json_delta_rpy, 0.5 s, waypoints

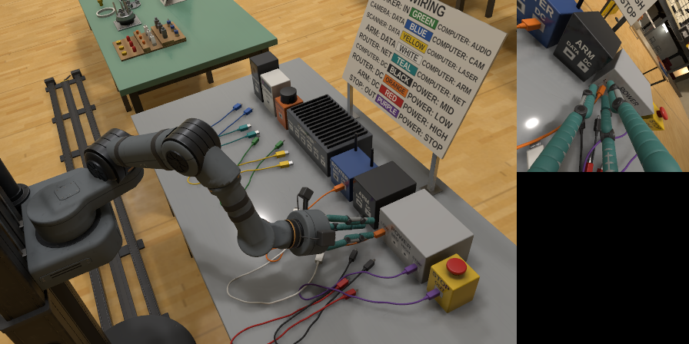R 690 -290 71, 91 -2 -42, 42 -1 91, 25. Base. Camera 241 -908 963, 23 70 -67, 90 -42 -12

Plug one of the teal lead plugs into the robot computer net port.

{"arm": {"position": {"x": -40.9, "y": 177.5, "z": 2.3}, "rotation": {"roll": 0.1, "pitch": 0.3, "yaw": 0.6}, "grip": 0.24}, "base": {"forward": 0.0, "left": -0.1, "turn_left": 0.0}}
